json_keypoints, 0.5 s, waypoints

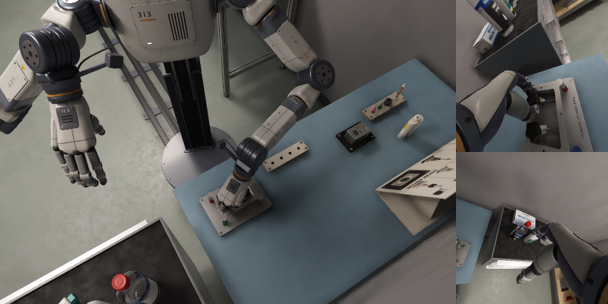R 543 -153 551, 0 0 -100, 100 0 0, 96, tips 15 -12 123, 21 106 124, 4 106 125, -13 107 122, -28 104 102. L 526 105 104, 0 1 -100, -70 72 1, 24, tips 15 -28 124, 24 -66 125, 6 -67 125, -10 -43 56, -22 -42 51. Base. Camera 907 81 1156, -47 4 -88, 15 99 -4
{"right": {"points": [543.1, -153.1, 671.1, 485.2, -153.2, 551.0, 601.2, -153.2, 551.1], "thumb": [15.0, -12.0, 123.1], "index": [21.1, 105.6, 124.2], "middle": [4.0, 106.2, 125.3], "ring": [-12.5, 106.7, 121.6], "little": [-28.1, 104.4, 102.2]}, "left": {"points": [525.4, 104.0, 224.1, 510.3, 121.0, 104.2, 540.9, 89.5, 104.0], "thumb": [15.5, -28.0, 123.7], "index": [23.5, -66.5, 125.1], "middle": [6.1, -67.4, 124.7], "ring": [-10.1, -43.2, 55.5], "little": [-21.8, -41.6, 50.6]}, "base": [0.0, 0.0, 0.000]}

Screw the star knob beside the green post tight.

{"right": {"points": [544.0, -154.4, 670.7, 486.0, -154.4, 550.7, 602.0, -154.4, 550.7]}, "left": {"points": [527.4, 104.4, 223.0, 527.1, 119.5, 103.1, 527.9, 90.7, 103.0], "thumb": [16.6, -52.0, 115.7], "index": [22.3, -56.2, 122.0], "middle": [5.9, -57.5, 121.3], "ring": [-10.2, -43.5, 55.3], "little": [-21.3, -41.5, 50.6]}, "base": [0.0, -0.1, 0.000]}
